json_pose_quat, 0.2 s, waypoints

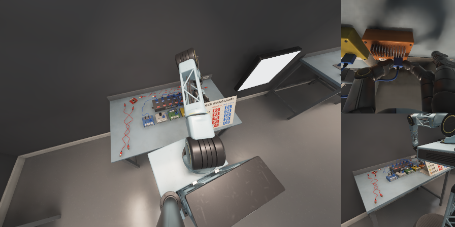R 533 -393 919, -60 4 -80, -9 -100 1, 20, tips 0 -23 175, 30 94 177, 0 20 177, -30 95 176. Camera 3 176 1889, 49 -21 -85, -40 -92 0
{"arm": {"position": [0.533, -0.393, 0.919], "rotation": [0.008, -0.947, 0.042, 0.318], "gripper": 0.020, "thumb": [0.000, -0.023, 0.175], "index": [0.030, 0.094, 0.177], "middle": [0.000, 0.020, 0.177], "ring": [-0.030, 0.095, 0.176]}}

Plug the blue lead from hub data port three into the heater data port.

{"arm": {"position": [0.532, -0.393, 0.914], "gripper": 0.005, "thumb": [0.000, 0.000, 0.166], "index": [0.030, 0.093, 0.177], "middle": [0.000, -0.015, 0.160], "ring": [-0.030, 0.094, 0.176]}}
